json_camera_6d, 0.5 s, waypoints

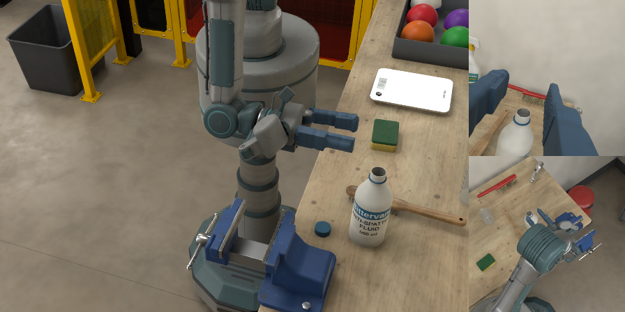R 215 -26 1059, 93 22 -28, -36 64 -68, 50. Camera 980, -3 -74 -67
{"arm": {"position": [0.215, -0.026, 1.059], "rotation": [-0.025, -0.736, -0.677, -0.356, 0.639, -0.682], "gripper": 0.050}}

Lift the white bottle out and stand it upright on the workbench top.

{"done": true}
